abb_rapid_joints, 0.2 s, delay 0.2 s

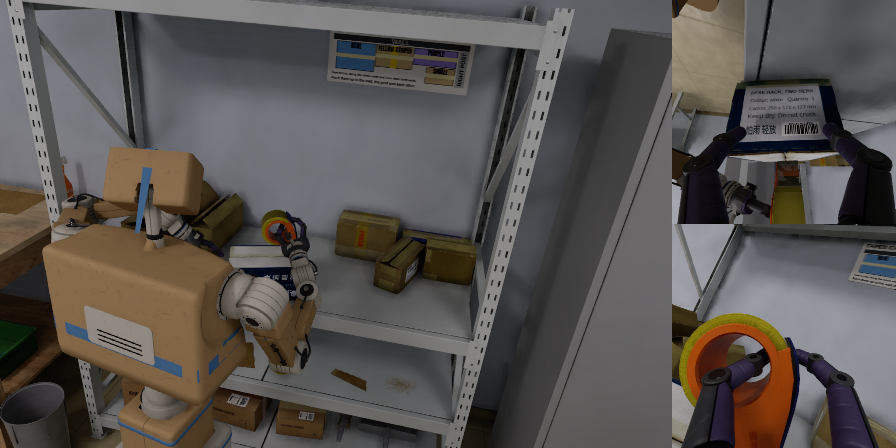R joints 25 1 -8 97 -28 -4 85, 574 -69 262, 73 60 34, 48 -79 38, 21, tips 0 -21 145, 0 17 147. L joints 79 49 -76 111 -52 -5 -3, 462 137 109, 36 -61 -71, 86 51 0, 90, tips 0 54 146, 0 -53 146. Torso joints 486. Base. Camera -760 -724 976, 85 31 -43, 37 -92 7
T_ROB_R: MoveAbsJ [24.7,1.0,-8.4,96.8,-28.2,-4.0,84.8], vmax, fine, tool0;
T_ROB_R: g_MoveTo 20.8;
T_ROB_R: Set_thumb [0.0,-20.8,145.3];
T_ROB_R: Set_index [0.0,16.6,147.2];
T_ROB_L: MoveAbsJ [79.4,49.3,-75.7,111.1,-52.3,-5.1,-3.0], vmax, fine, tool0;
T_ROB_L: g_MoveTo 89.8;
T_ROB_L: Set_thumb [0.0,53.8,146.1];
T_ROB_L: Set_index [0.0,-52.7,146.5];
Set_torso [486.4];
Set_base [0.0,0.0,0.0];

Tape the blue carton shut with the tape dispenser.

T_ROB_R: MoveAbsJ [23.4,-0.2,-11.5,99.0,-27.0,-6.5,80.1], vmax, fine, tool0;
T_ROB_R: g_MoveTo 6.2;
T_ROB_R: Set_thumb [0.0,3.4,135.2];
T_ROB_R: Set_index [0.0,-25.2,119.4];
T_ROB_L: MoveAbsJ [77.0,43.1,-76.3,105.6,-48.8,-8.1,-5.0], vmax, fine, tool0;
T_ROB_L: g_MoveTo 90.3;
T_ROB_L: Set_thumb [0.0,54.0,146.1];
T_ROB_L: Set_index [0.0,-52.3,146.4];
